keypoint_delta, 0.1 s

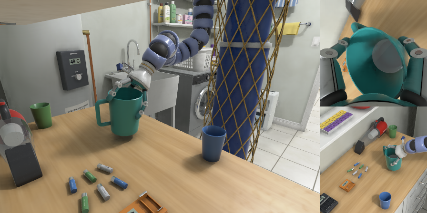R -133 228 599, -52 72 -45, 42 68 60, 118, tips 0 -65 148, 60 34 147, -58 33 147. Camera 362, 0 36 93, 100 -1 0

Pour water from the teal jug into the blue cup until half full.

R571497471508508507464482513t500518501i462482499m538486498
